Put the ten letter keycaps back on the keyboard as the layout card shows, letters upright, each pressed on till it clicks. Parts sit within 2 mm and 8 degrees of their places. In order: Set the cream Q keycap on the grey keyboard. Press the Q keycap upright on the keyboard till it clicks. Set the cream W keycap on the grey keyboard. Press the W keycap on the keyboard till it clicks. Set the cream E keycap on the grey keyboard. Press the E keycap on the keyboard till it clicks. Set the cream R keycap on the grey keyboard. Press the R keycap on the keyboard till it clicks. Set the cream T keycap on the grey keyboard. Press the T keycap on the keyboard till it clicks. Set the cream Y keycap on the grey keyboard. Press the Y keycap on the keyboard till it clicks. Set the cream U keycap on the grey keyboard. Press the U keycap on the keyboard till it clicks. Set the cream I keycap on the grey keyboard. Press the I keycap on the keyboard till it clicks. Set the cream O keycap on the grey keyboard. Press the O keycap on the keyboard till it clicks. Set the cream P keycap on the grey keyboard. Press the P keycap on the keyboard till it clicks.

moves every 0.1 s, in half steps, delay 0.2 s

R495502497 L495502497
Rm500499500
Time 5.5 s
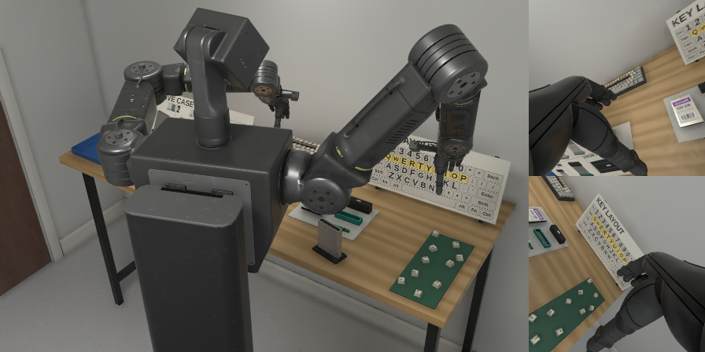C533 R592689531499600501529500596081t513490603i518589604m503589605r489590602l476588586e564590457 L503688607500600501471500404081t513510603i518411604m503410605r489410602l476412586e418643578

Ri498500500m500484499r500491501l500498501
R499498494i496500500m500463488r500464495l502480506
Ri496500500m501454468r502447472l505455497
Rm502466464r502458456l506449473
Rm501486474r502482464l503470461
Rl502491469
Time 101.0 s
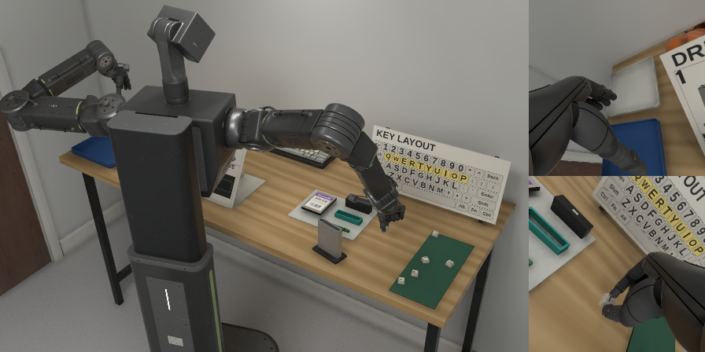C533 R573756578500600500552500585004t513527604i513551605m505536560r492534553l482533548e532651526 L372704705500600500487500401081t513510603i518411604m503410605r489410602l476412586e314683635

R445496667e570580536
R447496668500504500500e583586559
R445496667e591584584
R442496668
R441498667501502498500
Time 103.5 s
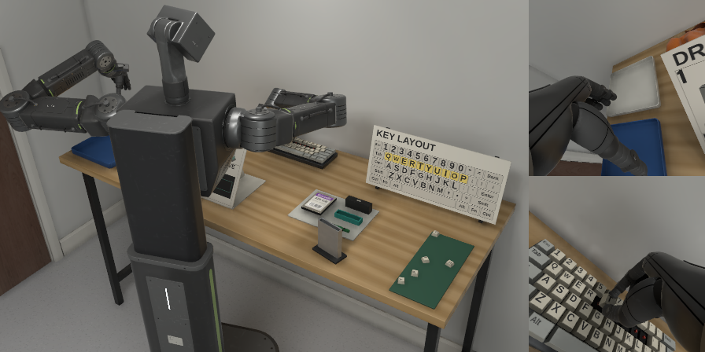C533 R514759719500600500561500579004t513527604i513551605m505536560r492534553l482533548e540696637 L372704706500600500487500401081t513510603i518411604m503410605r489410602l476412586e314683635

hold
hold
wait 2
R503500495
hold
R503498495
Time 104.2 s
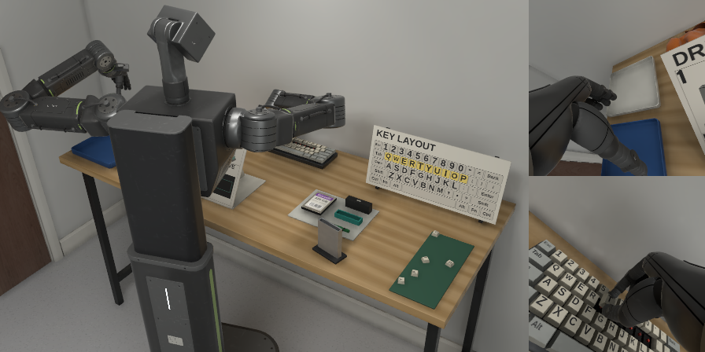C533 R514760719500600500561500579004t513527604i513551605m505536560r492534553l482533548e540696638 L372704706500600500487500401081t513510603i518411604m503410605r489410602l476412586e314683635

hold
hold
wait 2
R499508497500502500500
R499516497500506500500
R499516497
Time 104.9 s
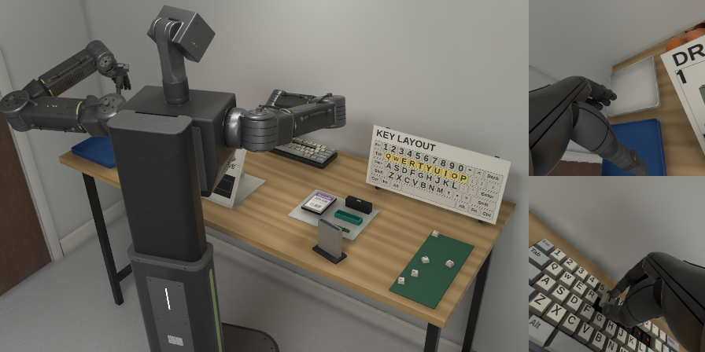C533 R515760719500600500561500579004t513527604i513551605m505536560r492534553l482533548e540696637 L372704706500600500487500401081t513510603i518411604m503410605r489410602l476412586e314683635

hold
hold
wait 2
R501500498t500501500i500499500
Rt501500500i500499500
Rt500499500i500501500
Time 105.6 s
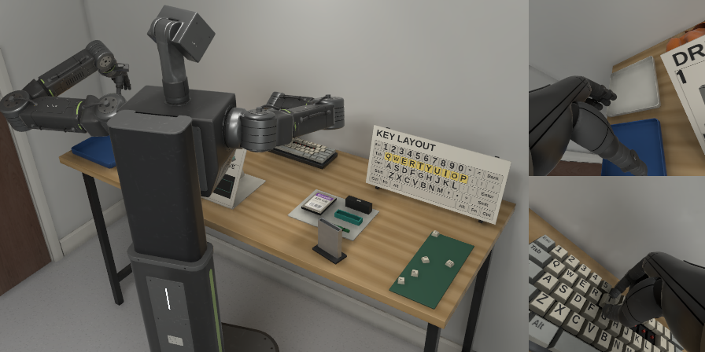C533 R514762719500600500563500578004t513527604i513551605m505536560r492534553l482533548e539697638 L372704706500600500487500401081t513510603i518411604m503410605r489410602l476412586e314683635

R501498498499500502500t500498500i500502500
R499492494495500504500t500498500i500503500
R494486491490500508500t500497500i500504500
R489484483485500512500t500495500i500507500m500500501r500500501l500500501
R485486478480500516500
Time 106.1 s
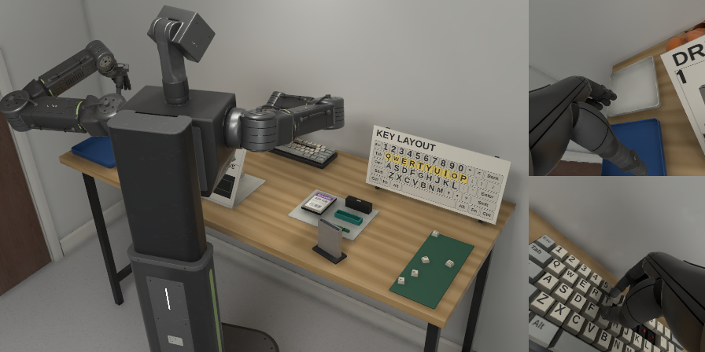C533 R514762719499600499563501578007t513525605i513553606m505536560r492534553l482533548e539697638 L372704706500600500487500401081t513510603i518411604m503410605r489410602l476412586e314683635

R487490480484500513500m500500502r500500502l500500501
Ri499501500l500500501
hold
hold
hold
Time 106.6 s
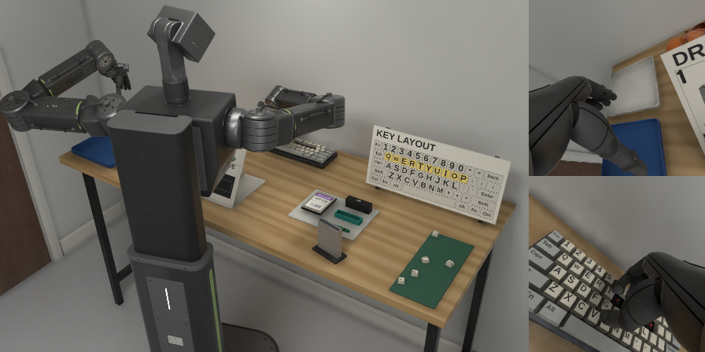C533 R512760716492599490562513577015t513520605i513559606m505536562r492534555l482533549e540696638 L372704706500600500487500401081t513510603i518411604m503410605r489410602l476412586e314683635

R501504498
R502510497
R502518497
R502522497
R501518498
hold
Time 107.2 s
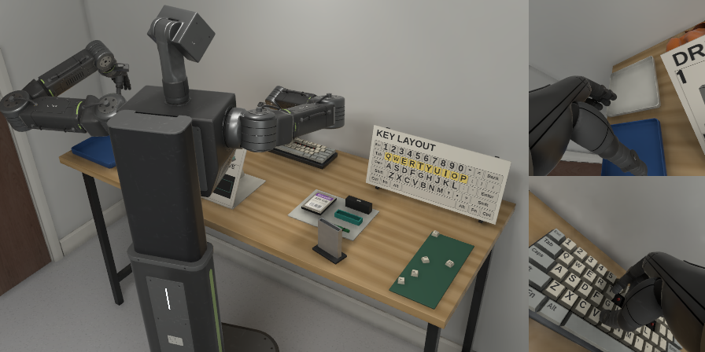C533 R512761716491599489562514577015t513520605i512559606m505536562r492534555l482533550e539697638 L372704706500600500487500401081t513510603i518411604m503410605r489410602l476412586e314683635

R501514496
R501514496497500501500
hold
Ri501501501
R499510494i501502501
R499500494502500497500
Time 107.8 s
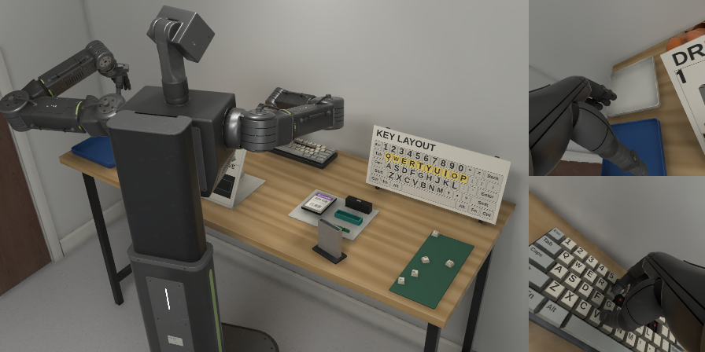C533 R512761716492599490563513577014t513520605i513558605m505536562r492534555l482533550e539697638 L372704705500600500487500401081t513510603i518411604m503410605r489410602l476412586e314683635

R498488492510500492500e508488496
R506478480515502488500e520476487
R517470463517504485500e534458477
R537468436512508489500i499500500e546442466
R557474413507512493500i499499500e556430451
R576482392502516497500e566442429
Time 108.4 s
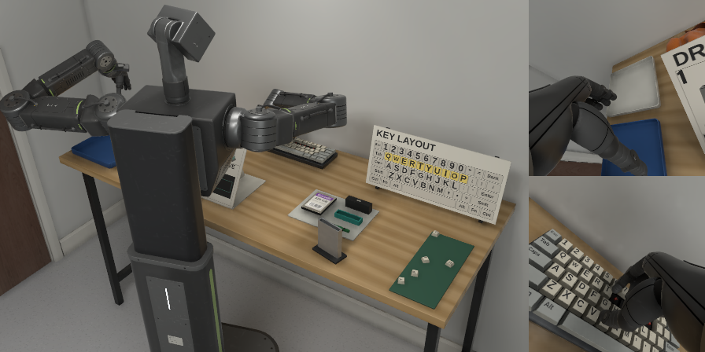C533 R513759713498600498564503577015t513520605i513560606m505536562r492534555l482533550e543692635 L372705706500600500487500401081t513510603i518411604m503410605r489410602l476412586e314683635

R586490372500518500500e573460404
R591496358499520502500e575476382 Le503502507
R593496351499520502500e571488367
R589498346497520501500e563488360
R587496346498520499500
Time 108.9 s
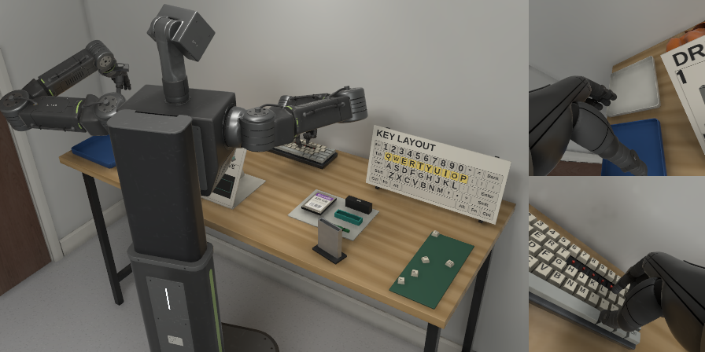C533 R526756695500600501571500571015t513520605i513559606m505536562r492534555l482533550e554685622 L372704706500600500487500401081t513510603i518411604m503410605r489410602l476412586e314683635

R583498344498522499500
R582498346497522501500
R583500344497522501500
R582500343497522501500
R578498338500522500500
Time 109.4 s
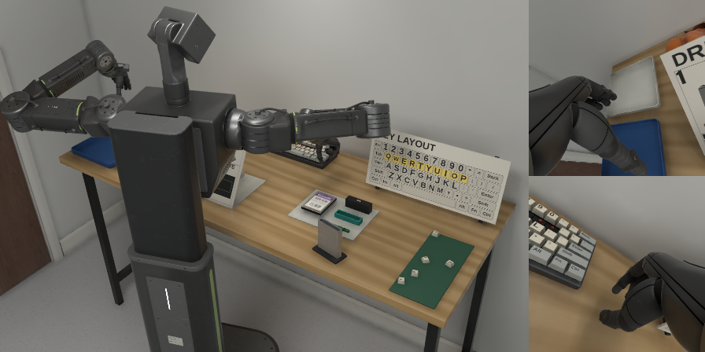C533 R542755666500600501579500561015t513520605i513559606m505536562r492534555l482533550e564684593 L372704706500600500487500401081t513510603i518411604m503410605r489410602l476412586e314684635

R573498335500522500500e463490313
R565496335498528499500e447486322
R560496336498536499500
R551494335498548499500
R545496333498560499500
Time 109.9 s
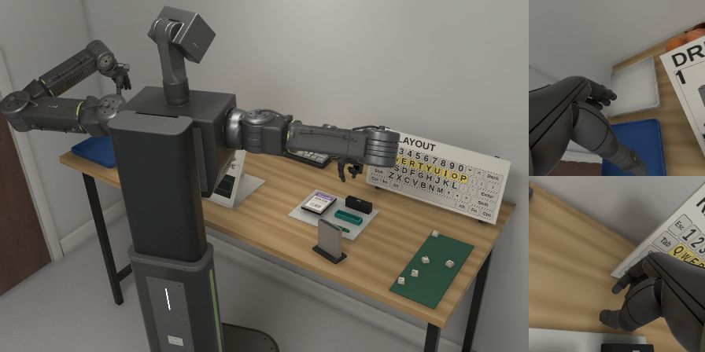C533 R557755636500600500587500549015t513520605i513559606m505536562r492534555l482533550e561683557 L372704705500600500487500401081t513510603i518411604m503410605r489410602l476412586e314684635

R539496334500572500500e429468396 Le499500502
R536498339498582499500e441452426
R534500353498588499500e463438459
R531502365497590501500e479432484
R528502377498592499500e491434499
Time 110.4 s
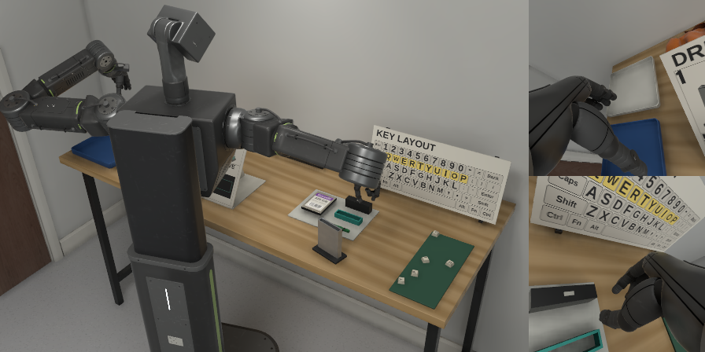C533 R567755602500600501600500506015t513520605i513559606m505536562r492534555l482533550e545676531 L372704705500600500487500401081t513510603i518411604m503410605r489410602l476412586e314684635

R524502384498592499500e500432514
R521500387498592499500e503436524
R521500392498592499500e505436525
R520500393497592501500e506438530
R519500395498592499500e507440533
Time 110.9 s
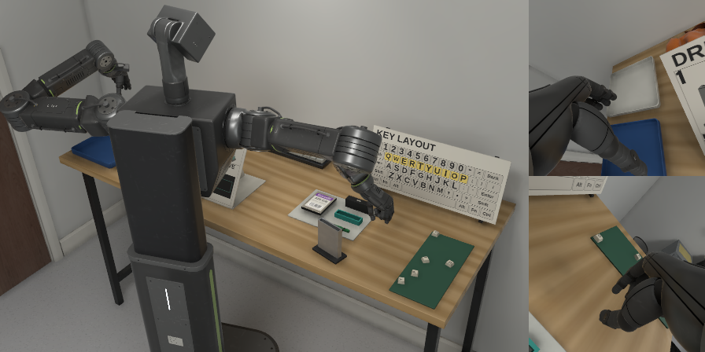C533 R571755580500600501589501454015t513520605i513559606m505536562r492534555l482533550e544665531 L372704705500600500487500401081t513510603i518411604m503410605r489410602l476412586e314683635

R516500396498592499500e505450529
R516502396498592499500
R514502395498590499500
R513502393500590500500e497484505
R511506395500586500500e500488507
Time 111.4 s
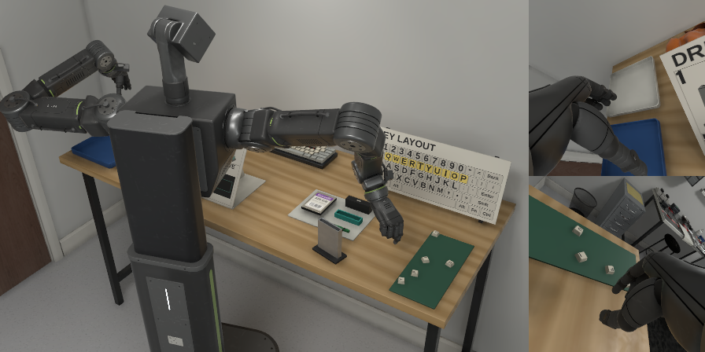C533 R575755560500600500547500412015t513520605i513559606m505536562r492534555l482533550e544655536 L372704705500600500487500401081t513510603i518411604m503410605r489410602l476412586e314684635

R512510402500580500500
R511524418498568499500
R507534435498556499500
R502544456498538499500
R501546472499524502500
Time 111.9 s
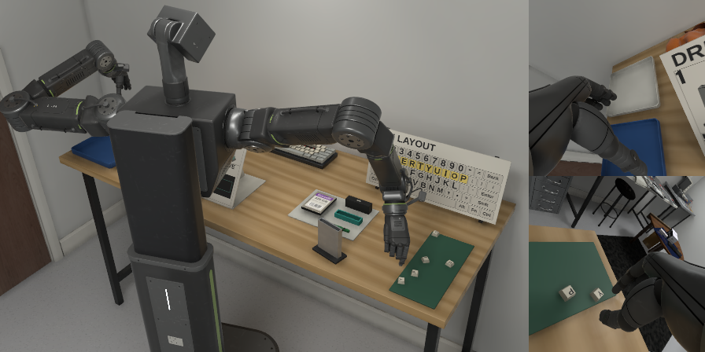C533 R577757541500600500493500400015t513520605i513559606m505536562r492534555l482533550e544653537 L372704705500600500487500401081t513510603i518411604m503410605r489410602l476412586e314684635

R500534486
hold
R498508499
hold
hold
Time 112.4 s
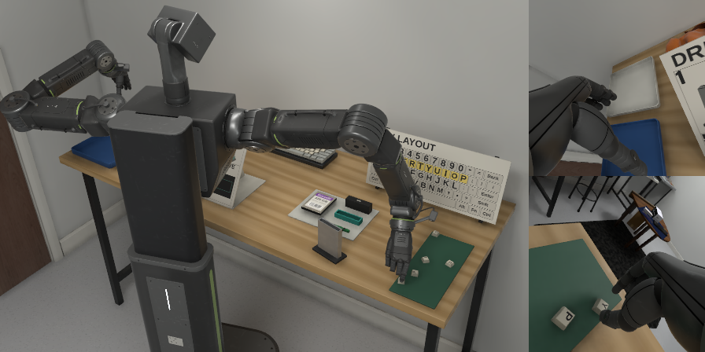C533 R578764535499600500475500403015t513520605i513559606m505536562r492534555l482533550e548659539 L372704705500600500487500401081t513510603i518411604m503410605r489410602l476412586e314684635

hold
hold
hold
R497500501
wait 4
R500510500501502498500
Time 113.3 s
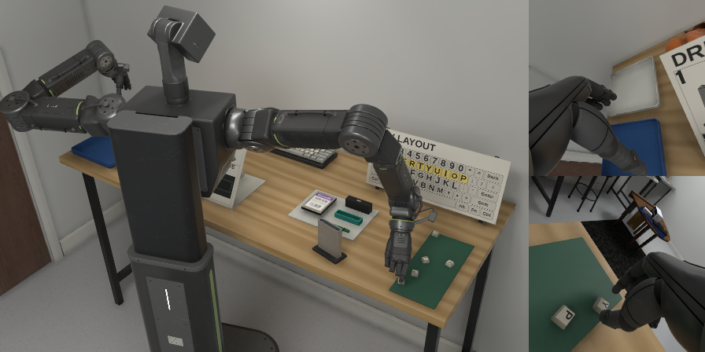C533 R577765535500600500475500403015t513520605i513559606m505536562r492534555l482533550e548659539 L372704705500600500487500401081t513510603i518411604m503410605r489410602l476412586e314684635

R502520501501504498500
R502524501
R502522501
R502514501500502500500
hold
hold
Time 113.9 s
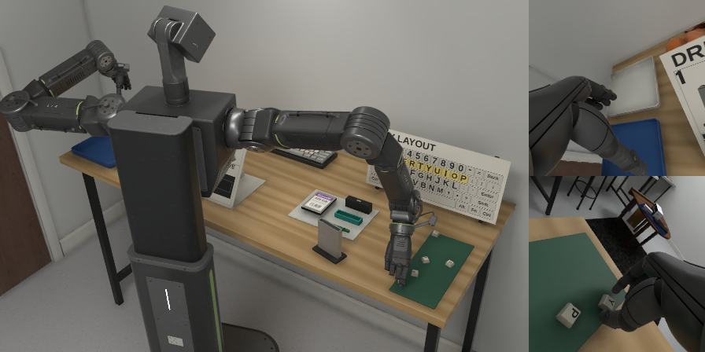C533 R578768535500600500474500404015t513520605i513559606m505536562r492534555l482533550e549661540 L372704705500600500487500401081t513510603i518411604m503410605r489410602l476412586e314684635

hold
Rt500503500i500495500
Rt500506500i500493500
Ri501492499
Rt500505500i501491499
Rt500505500i501493500
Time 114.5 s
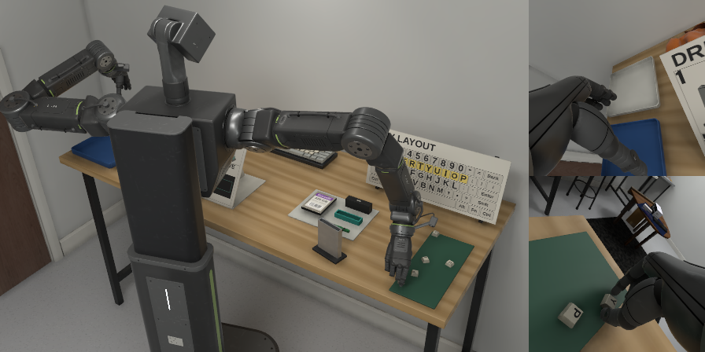C533 R578769535500600500473500404009t513524605i512555606m505536562r492534555l482533550e550662540 L372704705500600500487500401081t513510603i518411604m503410605r489410602l476412586e314684635

Rt500501500i500499500
Rt500502499i500498499m500500499r500500499
Rl501500499
R500494500m500500498r500500498
R500486500
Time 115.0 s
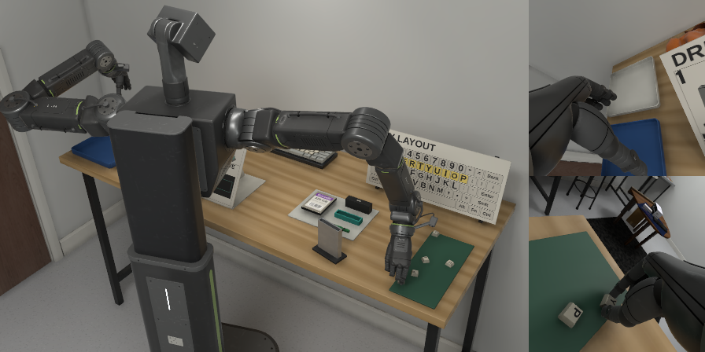C533 R578769535500600500473500404005t513526605i513551606m505536562r492534555l482533550e550662540 L372704705500600500487500401081t513510603i518411604m503410605r489410602l476412586e314684635

R500474500
R499466502
R500472500
R498482499
hold
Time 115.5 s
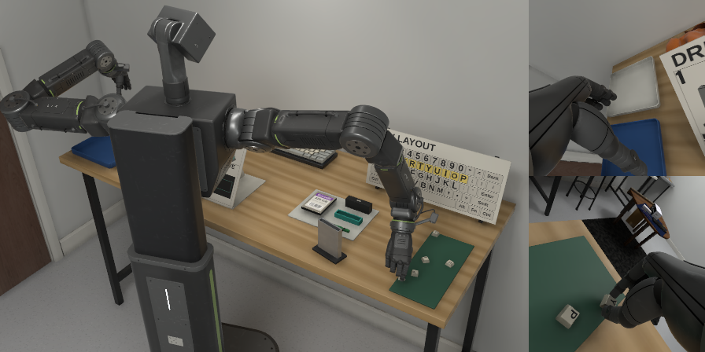C533 R578765536500600500473500404005t513526605i513550606m505537560r492534554l482533549e549660539 L372704705500600500487500401081t513510603i518411604m503410605r489410602l476412586e314684635

hold
hold
R497482512500490500500
R494464527500480500500
R490456548500464500500l500500499e481472490
R485458567500450500500
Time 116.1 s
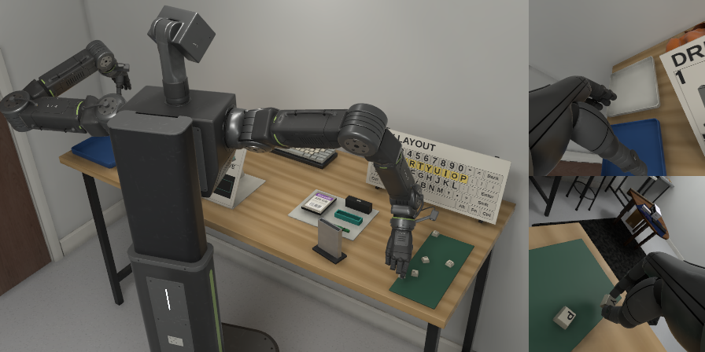C533 R578763536500600500475500403005t513526605i513550606m505537560r492534554l482533549e547657538 L372704705500600500487500401081t513510603i518411604m503410605r489410602l476412586e314684635

R482470586500434500500
R480480599500424500500
R478490610500416500500
R476494616500414500500
R476498616500412500500
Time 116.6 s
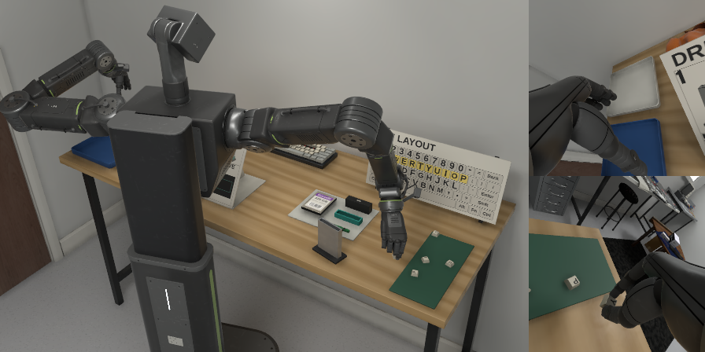C533 R575756548500600500507500400005t513526605i513550606m505537560r492534553l482533548e545653538 L372704705500600500487500401081t513510603i518411604m503410605r489410602l476412586e314684635

R476498616502412501500
R476498613503412499500
R472498611503412499500
R469498609503412499500
R466498610500412500500
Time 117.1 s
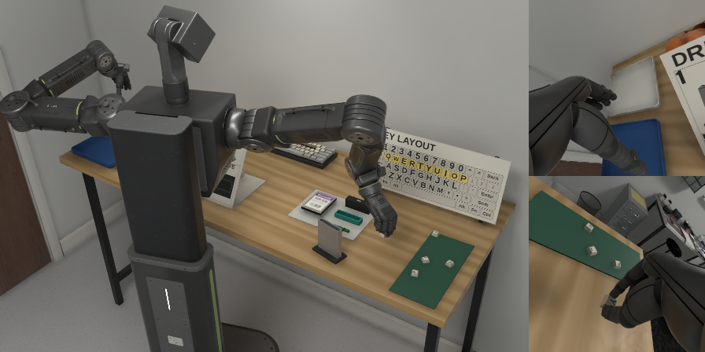C533 R571756570500600499560499420005t513526605i513550606m505537560r492534553l482533548e549655543 L372704705500600500487500401081t513510603i518411604m503410605r489410602l476412586e314684635

R467500612500412500500
R469500616502412501500
R471502620502412501500
R470502622502412501500
R466502624502412501500
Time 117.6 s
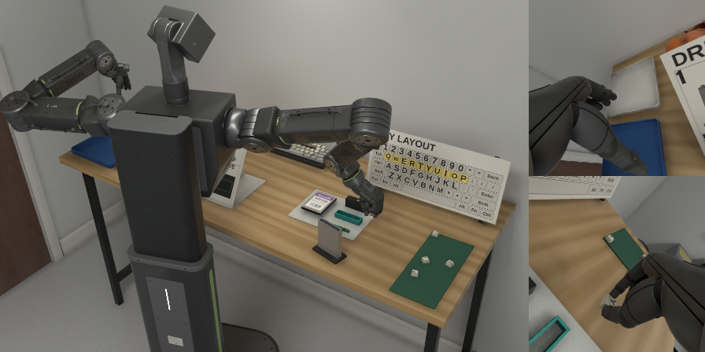C533 R566755592500600499594500467005t513526605i513550606m505537560r492534553l482533548e554659548 L372704705500600500487500401081t513510603i518411604m503410605r489410602l476412586e314684635

R465502626502412501500
R463504629503412499500
R464504632503412499500
R459502636503412499500
R454500640502412501500
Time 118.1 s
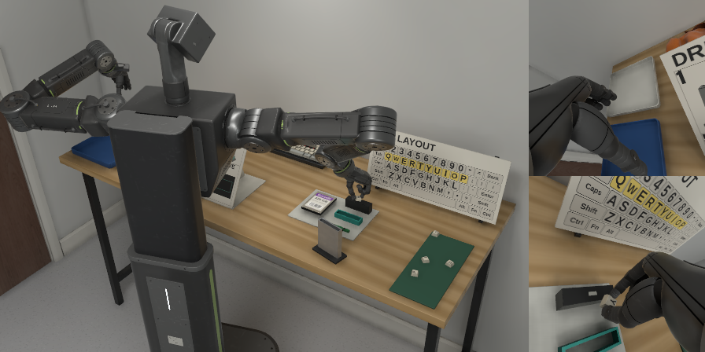C533 R559756619500600499595500530005t513526604i513550606m505537560r492534553l482533548e559669555 L372704705500600500487500401081t513510603i518411604m503410605r489410602l476412586e314684635

R450500642502412501500
R448500641502412501500
R447498640502410501500
R448496638503410499500
R445496639503410499500e506574583
